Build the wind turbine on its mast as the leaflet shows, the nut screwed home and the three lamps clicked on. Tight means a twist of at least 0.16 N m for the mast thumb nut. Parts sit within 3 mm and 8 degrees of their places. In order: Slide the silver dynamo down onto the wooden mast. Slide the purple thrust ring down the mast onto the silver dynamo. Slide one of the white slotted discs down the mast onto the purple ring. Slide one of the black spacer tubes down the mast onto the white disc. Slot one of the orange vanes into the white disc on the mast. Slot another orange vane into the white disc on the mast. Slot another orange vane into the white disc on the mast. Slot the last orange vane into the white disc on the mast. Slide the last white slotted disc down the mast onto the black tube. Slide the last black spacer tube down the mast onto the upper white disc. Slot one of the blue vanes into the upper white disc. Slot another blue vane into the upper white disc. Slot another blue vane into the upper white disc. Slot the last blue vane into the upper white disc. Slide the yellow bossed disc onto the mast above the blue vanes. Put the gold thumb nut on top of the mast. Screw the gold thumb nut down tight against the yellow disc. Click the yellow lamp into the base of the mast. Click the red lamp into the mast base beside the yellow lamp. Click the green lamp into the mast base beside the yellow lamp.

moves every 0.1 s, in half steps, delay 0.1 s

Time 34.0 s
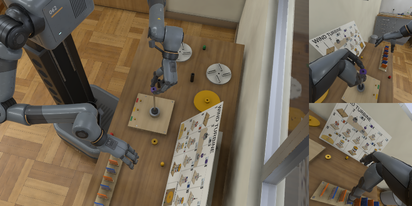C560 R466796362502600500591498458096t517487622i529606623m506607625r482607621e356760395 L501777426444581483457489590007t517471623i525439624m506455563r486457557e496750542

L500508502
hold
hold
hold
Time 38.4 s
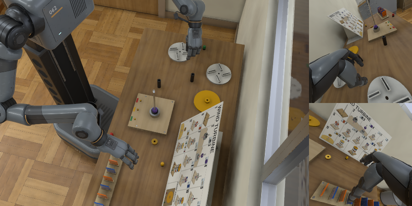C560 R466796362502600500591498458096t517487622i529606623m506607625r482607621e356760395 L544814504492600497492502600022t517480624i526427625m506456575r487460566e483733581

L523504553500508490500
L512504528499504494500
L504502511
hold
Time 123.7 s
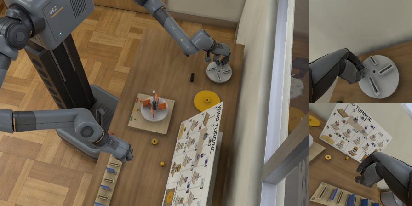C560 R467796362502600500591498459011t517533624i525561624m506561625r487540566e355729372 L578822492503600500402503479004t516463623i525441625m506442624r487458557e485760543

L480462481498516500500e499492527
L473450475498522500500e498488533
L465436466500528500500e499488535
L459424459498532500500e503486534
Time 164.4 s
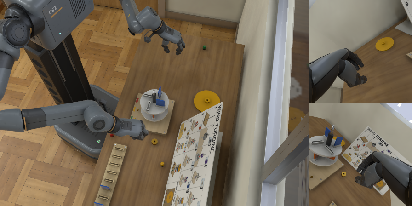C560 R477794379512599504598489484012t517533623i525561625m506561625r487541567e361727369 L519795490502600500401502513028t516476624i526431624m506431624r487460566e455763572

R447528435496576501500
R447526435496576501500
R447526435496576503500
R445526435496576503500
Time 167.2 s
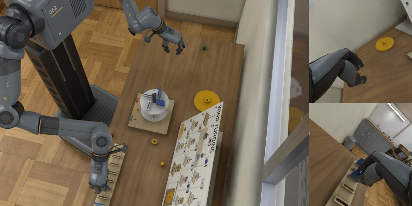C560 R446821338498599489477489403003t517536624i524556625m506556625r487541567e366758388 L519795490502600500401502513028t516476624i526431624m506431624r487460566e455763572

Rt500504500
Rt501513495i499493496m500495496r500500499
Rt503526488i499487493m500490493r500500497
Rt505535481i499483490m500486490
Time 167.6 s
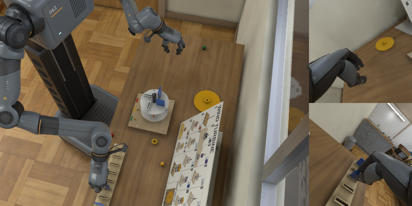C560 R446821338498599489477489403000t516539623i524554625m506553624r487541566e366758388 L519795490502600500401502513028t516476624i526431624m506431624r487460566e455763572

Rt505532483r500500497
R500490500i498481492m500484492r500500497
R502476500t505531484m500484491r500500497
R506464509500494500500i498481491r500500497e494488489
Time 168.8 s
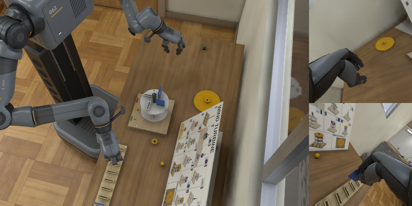C560 R463800366504599489536488407000t516540623i524554625m506553624r486542556e361751383 L519795490502600500401502513028t516476624i526431624m506431624r487460566e455763572

R551452592502444500500e513488485
R551452592502446500500e521488484
R552452590502446500500
R552454590502446500500
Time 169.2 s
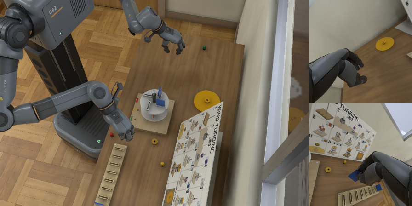C560 R474790386508599491570488429000t516540623i524554625m506553624r486543556e366749380 L519795490502600500401502513028t516476624i526431624m506431624r487460566e455763572

R552456590502444500500
R552456588500444500500
R551456586500446500500e554482483
R546470579502454500500
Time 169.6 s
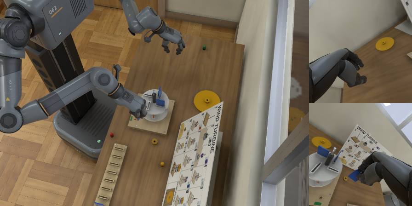C560 R485780405511599495592488463000t516540623i524554625m506553624r486543556e376747377 L519795490502600500401502513028t516476624i526431624m506431624r487460566e455763572

R536498570502468500500
R524520552502482500500
R512528528
R504526509
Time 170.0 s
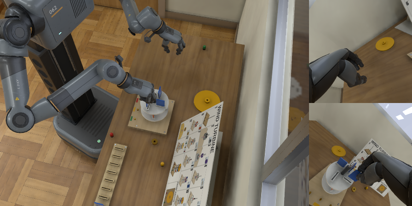C560 R491782416511599497597488478000t516540623i524554625m506553624r486543556e383749379 L519795490502600500401502513028t516476624i526431624m506431624r487460566e455763572

hold
hold
hold
R500506502500502502500
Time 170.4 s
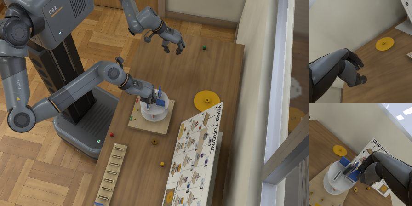C560 R491784416511599497597488478000t516540623i524554625m506553624r486543556e382750379 L519795490502600500401502513028t516476624i526431624m506431624r487460566e455763572

R500514502498504502500
R500516502
R500514500t506531484i498481491
R502510498
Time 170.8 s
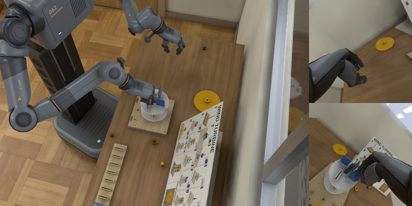C560 R491787417510599496597489476000t516540623i524554625m506553624r486543556e383751380 L519795490502600500401502513028t516476624i526431624m506431624r487460566e455763572

R502506498
R500504502
hold
R498504502
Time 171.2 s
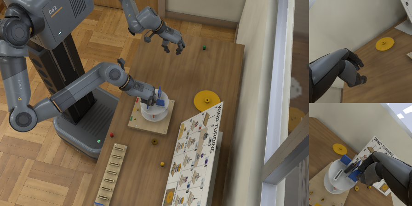C560 R491788417510599496597489476000t516540623i524554625m506553624r486543556e383751381 L519795490502600500401502513028t516476624i526431624m506431624r487460566e455763572

R496504503
hold
R498506500
R500506500
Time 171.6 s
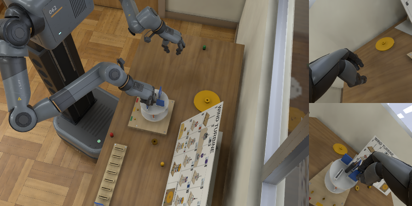C560 R491788417510599497597489476000t516540623i524554625m506553624r486543556e382752381 L519795490502600500401502513028t516476624i526431624m506431624r487460566e455763572

R500504500
R500502502
hold
hold
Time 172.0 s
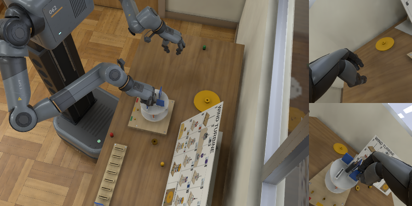C560 R491789417510599497597489476000t516540623i524554625m506553624r486543556e382752381 L519795490502600500401502513028t516476624i526431624m506431624r487460566e455763572

hold
R502500500
R502502500
R502504500500498500500
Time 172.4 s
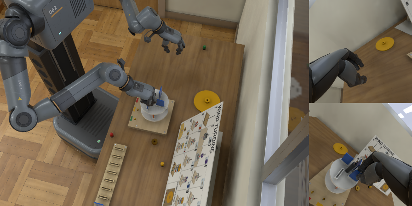C560 R491789417510599496597489476000t516540623i524554625m506553624r486543556e383752381 L519795490502600500401502513028t516476624i526431624m506431624r487460566e455763572

R504504497500486500500
R507502495500472500500
R511502492500458500500
R515502493500450500500e505448462
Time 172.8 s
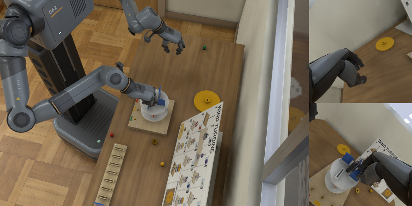C560 R493790416511599498599489495000t517541622i524553625m506552623r486543556e382747377 L519795490502600500401502513028t516476624i526431624m506431624r487460566e455763572

R517500493500444500500t506529485i498480490m500487493e514436458
R519498492502440500500
R521500492502436502500
R521500494502434502500
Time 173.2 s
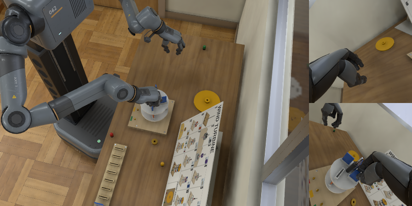C560 R497790415510599503592490539000t517541623i524554625m506552624r486543556e388732369 L519795490502600500401502513028t516476624i526431624m506431624r487460566e455763572

R522500498500434500500
R523498504500434500500e564464502
R524498508500434500500e564496516
R520498508502436500500
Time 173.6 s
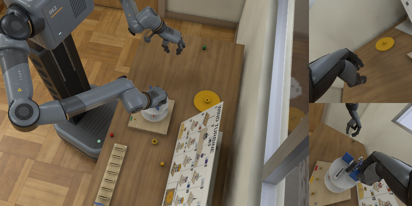C560 R501790415508599507563490577000t517540623i524554625m506553624r486543556e401724369 L519795490502600500401502513028t516476624i526431624m506431624r487460566e455763572

R516498511502440502500
R514498511500446502500
R511500512500454500500
R508500511500464500500t504524489i499484493m500488493
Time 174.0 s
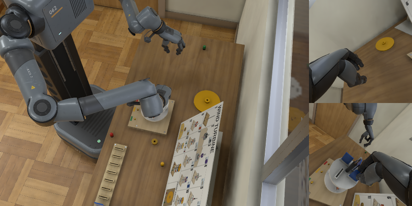C560 R505790417504599510528489595000t517540623i524554625m506553624r486543556e413727375 L519795490502600500401502513028t516476624i526431624m506431624r487460566e455763572

R503500507500480500500t501508497i500495498m500496498
R500502502t500499500i500501500m500501500
Ri500501500m500501500
Rt500499500i500502500m500502500
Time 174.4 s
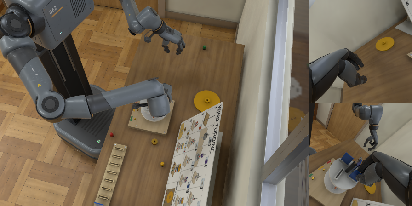C560 R505790418503599511519489597001t517537623i524556625m506555625r486543556e416727377 L519795490502600500401502513028t516476624i526431624m506431624r487460566e455763572

R500502500t500499500i500502500m500502500
Rt500495500i501506500m500506500r500499502
Rt500494500r500499505
Rt500497500i500503500r500499505
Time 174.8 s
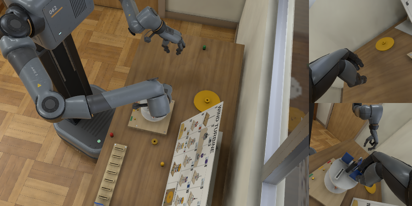C560 R505790418503599511520489597010t517533623i525561625m506560625r487542558e416727377 L519795490502600500401502513028t516476624i526431624m506431624r487460566e455763572

R500494500r500499506
R502478500r500499505
R507462497498502500500r500499504
R522456486498510500500e507474495
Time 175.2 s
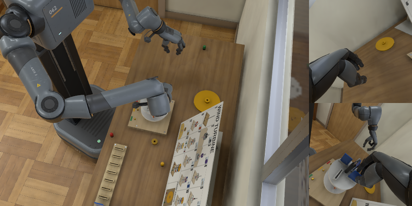C560 R506786418503599510520489597012t517532623i525561625m506561625r487540565e417726376 L519795490502600500401502513028t516476624i526431624m506431624r487460566e455763572

R527464470500522502500r500500501e500476492
R498490447500544502500r500500501e449486469
R460512430500564500500e398490449
R440524422500572498500e378484448
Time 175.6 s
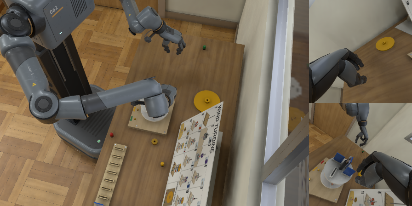C560 R506783407505600508549490587012t517532623i525561625m506561625r487540567e407722370 L519796490502600500401502513028t516476624i526431624m506431624r487460566e455763572

R438526422502574498500e384478461
R441526426502574500500
R441524428500572500500
R439524428500572500500
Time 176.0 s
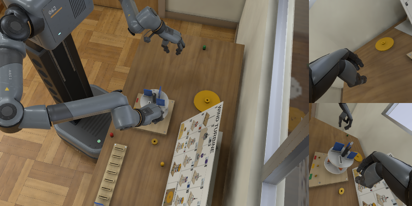C560 R492788390509599504587490548012t517532623i525561625m506561625r487540567e383716364 L519795490502600500401502513028t516476624i526431624m506431624r487460566e455763572

R436522431502572500500
R435522429502572500500
R438524422500574498500
R440526422500574498500
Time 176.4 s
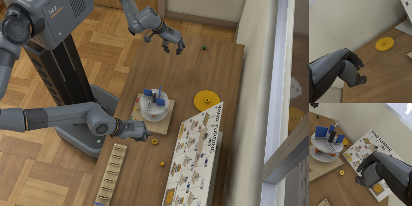C560 R479793375511599500599489497012t517532623i525561625m506561625r487540567e364720367 L519795490502600500401502513028t516476624i526431624m506431624r487460566e455763572

R438526420500574500500
R440526420498574500500
R442526422498576500500
R442528422500576500500
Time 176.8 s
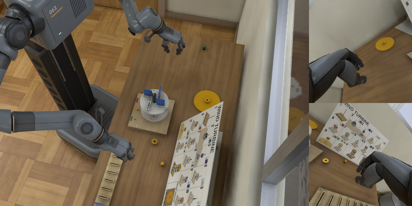C560 R466798359510599495583489446012t517532623i525561625m506561625r487540567e353728372 L519795490502600500401502513028t516476624i526431624m506431624r487460566e455763572

R442528420498576500500
R440530420498576502500
R440530420498576502500
R441528418500576502500e515536513
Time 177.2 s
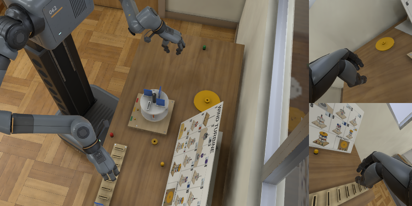C560 R453804342506599491543489410012t517532623i525561625m506561625r487540567e351736377 L519795490502600500401502513028t516476624i526431624m506431624r487460566e455763572

R441526418500574502500e522534510
R444526423498570502500e528534509
R449524435498566502500e530534508
R460518451500552502500e527524505
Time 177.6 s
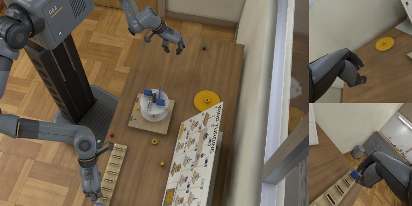C560 R441809326501599489494489401012t517532623i525561625m506561625r487540567e356743378 L519795490502600500401502513028t516476624i526431624m506431624r487460566e455763572

R471514467500536502500
R482508483
R495504495500506502500
hold
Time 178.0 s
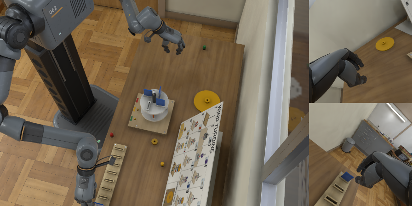C560 R437810322499599489478489403012t517532623i525561625m506561625r487540567e358745379 L519795490502600500401502513028t516476624i526431624m506431624r487460566e455763572

hold
R506512499
R511526496498500500500
R519536494
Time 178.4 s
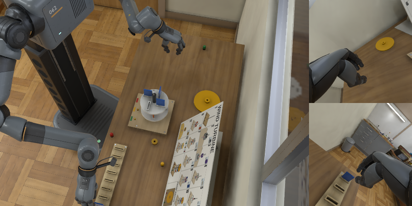C560 R438813321498599489478489403012t517532623i525561625m506561625r487540567e361746379 L519795490502600500401502513028t516476624i526431624m506431624r487460566e455763572

R522536496
R518530497
R508524498
R502514502
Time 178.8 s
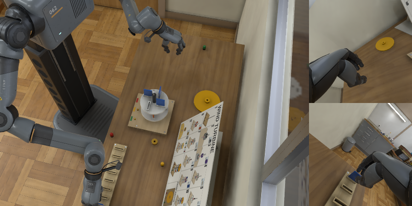C560 R442820321498599489478488403012t517532623i525561625m506561625r487540567e366750380 L519795490502600500401502513028t516476624i526431624m506431624r487460566e455763572

hold
R498500500
Rt500502501i500496500m500496500
Rt500504501i499494500m500494500
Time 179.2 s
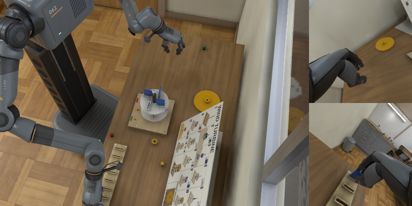C560 R442820321498599488478488403011t517533624i525560625m506560625r487540567e366750381 L519795490502600500401502513028t516476624i526431624m506431624r487460566e455763572

Rt500505500i499493500m500494500
Rt500506499i499493499m500494499
Rt500506499m500495499
Rt501507497i500495498m500497498
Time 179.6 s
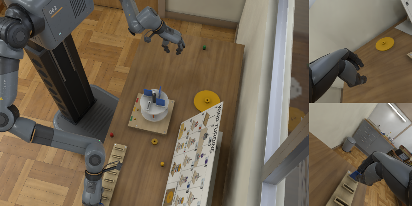C560 R442820321498599488478488403001t517536624i524554625m506554625r487540567e366750381 L519795490502600500401502513028t516476624i526431624m506431624r487460566e455763572

Rt502520492i499490496m500492496r500500498
Rt504531485i499484493m500487492r500500497
Rt505533483i499482491m500485491r500500497
R500496500r500500497
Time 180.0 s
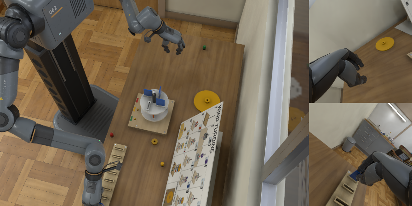C560 R442820321498599488478488403000t516539623i524553625m506553624r487540564e366750381 L519795490502600500401502513028t516476624i526431624m506431624r487460566e455763572

R498482500t505532484r500500497
R499468504r500500497
R508460521500492500500r500500497
R520460541500480500500e478482492
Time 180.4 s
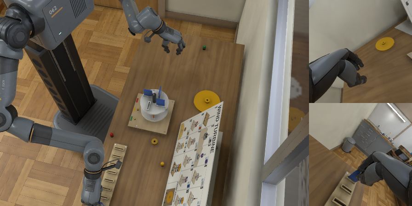C560 R442815322498599488480488403000t516539623i524553625m506553624r487540560e363748380 L519795490502600500401502513028t516476624i526431624m506431624r487460566e455763572

R535464564500468500500r500501497e478480492
R547466583500458500500
R553464592500454500500
R551464594502452500500r500501499
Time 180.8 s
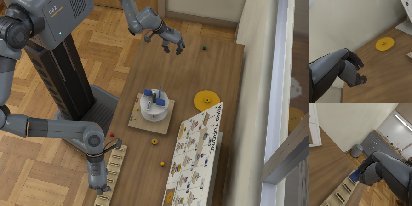C560 R452807339502599488508488401000t516539623i524553625m506553624r487541557e359745379 L519795490502600500401502513028t516476624i526431624m506431624r487460566e455763572

R549464596502450502500e492484491
R548464599500452500500e498484490
R549460596500452500500
R551460594502450500500
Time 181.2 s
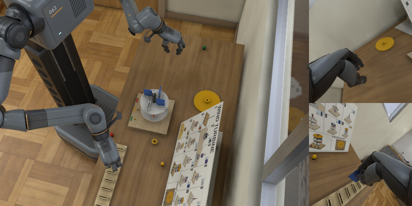C560 R463799360506599489543488411000t516539623i524553625m506553624r487542557e359743377 L519795490502600500401502513028t516476624i526431624m506431624r487460566e455763572

R549458594502450500500
R547458593502452500500e520490488
R549458592502452500500e528490486
R549460594502450500500e535494489
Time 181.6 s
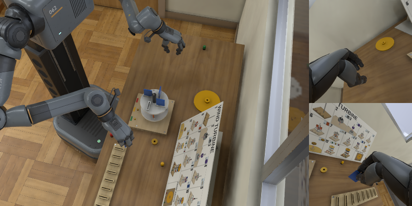C560 R473790380509599492572488432000t516539623i524553625m506553624r487542557e363741375 L519795490502600500401502513028t516476624i526431624m506431624r487460566e455763572

R551460594500450500500e541498490
R551458594500452500500e549498490
R551458596502452500500e557496491
R551462596502454500500
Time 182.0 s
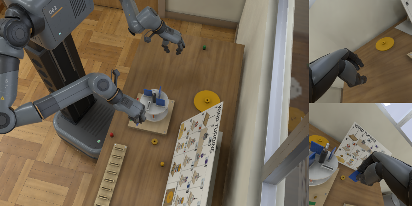C560 R484781400511599496592488462000t516539623i524553625m506553624r487542557e374741373 L519795490502600500401502513028t516476624i526431624m506431624r487460566e455763572

R541484586502464500500
R528510570502476500500
R515528544
R506532519
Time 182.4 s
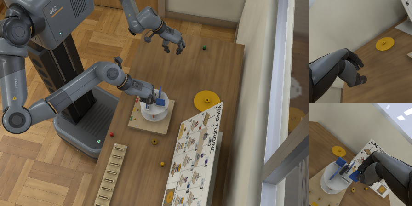C560 R491782416511599498597489481000t516539623i524553625m506553624r487542557e383744375 L519795490502600500401502513028t516476624i526431624m506431624r487460566e455763572

R499524506500500500500
hold
hold
Rt506531484r500501500
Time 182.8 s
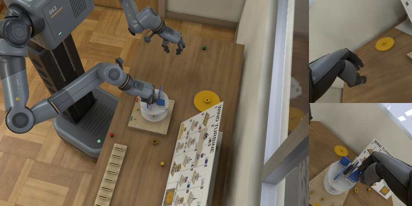C560 R491785416511599498597489481000t516539623i524553625m506553624r487542557e383746376 L519795490502600500401502513028t516476624i526431624m506431624r487460566e455763572

hold
R502504500502500502500
R502508502503502504500
R500512502
R498512500500500502500
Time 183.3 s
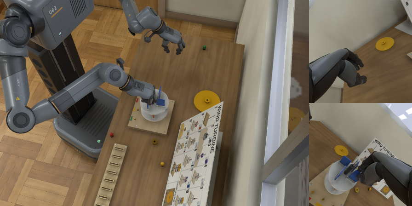C560 R492786417510600499597490480000t517539623i524553625m506553624r486543557e384746376 L519795490502600500401502513028t516476624i526431624m506431624r487460566e455763572

R500508498
R500504498
R500502502
R501502504
